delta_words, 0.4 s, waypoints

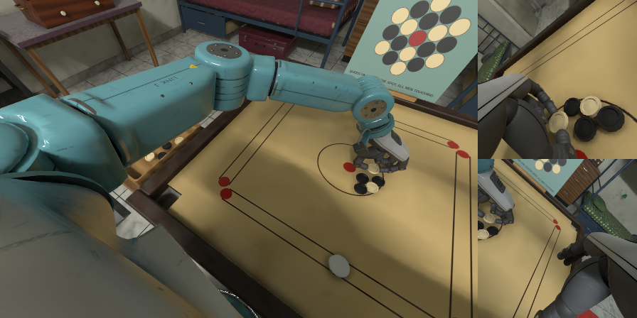R 398 272 50, 0 100 0, 67 0 74, 96, tips 15 -12 123, 21 106 124, 4 106 125. L 346 429 276, 0 100 0, -98 0 21, 15, tips 17 -25 106, 18 -67 108, 6 -44 68. Camera 1142, 0 81 59, 100 0 0

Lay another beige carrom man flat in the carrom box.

R right 0 L left 28 up 39 away 10 close 3t500499499i501504499m500499497
